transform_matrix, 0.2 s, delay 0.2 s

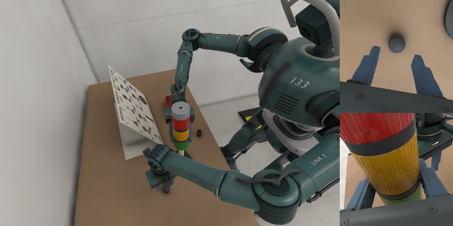R 469 15 204, 21 93 -29, 98 -22 1, 57. L 562 109 67, -1 1 -100, -97 -23 1, 48. Base. Camera 571 388 757, -12 -67 -73, -97 23 -5
right matrix: 0.056 0.976 0.210 0.469 0.287 -0.218 0.933 0.015 0.956 0.009 -0.292 0.204; gripper: 0.057
left matrix: 0.230 -0.973 -0.008 0.562 -0.973 -0.230 0.006 0.109 -0.008 0.006 -1.000 0.067; gripper: 0.048
base: 0.000 0.000 0.000

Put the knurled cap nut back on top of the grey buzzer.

right matrix: 0.055 0.976 0.210 0.469 0.286 -0.217 0.933 0.015 0.957 0.009 -0.291 0.199; gripper: 0.049
left matrix: 0.230 -0.973 -0.007 0.561 -0.973 -0.230 0.006 0.109 -0.008 0.006 -1.000 0.067
